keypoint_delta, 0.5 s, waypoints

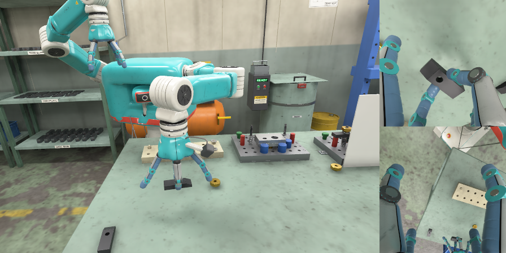R -292 73 808, 0 100 0, 93 0 -36, 126, tips 0 -73 123, 72 0 123, 0 72 123, -72 0 123. L -42 316 456, 0 100 0, 14 0 -99, 17, tips 0 16 122, 76 0 122, 0 -15 123, -81 0 120. Base. Camera 395, -1 36 93, 100 4 0

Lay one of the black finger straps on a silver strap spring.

R500500500500501500500501500 L624462651498500515505500486t500479486i500500500m500533475r496500497 B500500500
